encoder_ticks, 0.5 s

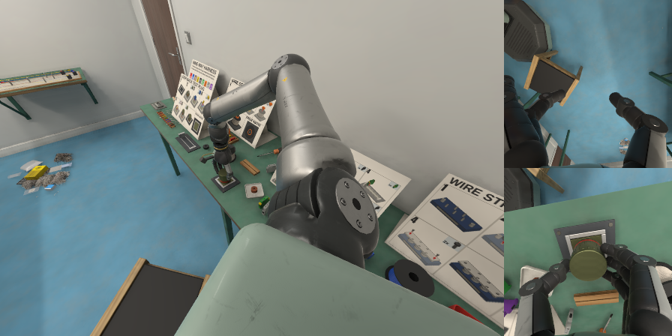R joints -56 117 24 87 -55 16 138, 479 -551 56, 0 0 -100, 88 -47 0, 51, tips 0 -35 145, 23 27 146, 0 34 147, -23 26 146. L joints 123 48 -130 75 -82 26 -26, 579 441 234, -1 -3 -100, 73 68 -3, 66, tips 0 42 141, 23 -102 129, 0 -42 143, -23 -102 129. Torso joints 726. Base. Head -63 43. Camera 93 -74 658, 33 -65 -69, -89 -46 0
1407,3378,2319,3039,1420,2229,3623,51,0,-35,145,23,27,146,0,34,147,-23,26,146,3451,2596,567,2904,1119,2347,1756,66,0,42,141,23,-102,129,0,-42,143,-23,-102,129,726,0,0,2048,1335,2541

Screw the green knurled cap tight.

1459,3439,2193,3055,1517,2276,3024,65,0,-41,145,23,39,146,0,41,147,-23,37,146,3451,2596,567,2904,1119,2347,1756,66,0,42,141,23,-102,130,0,-41,143,-23,-102,129,726,0,0,2048,1335,2541
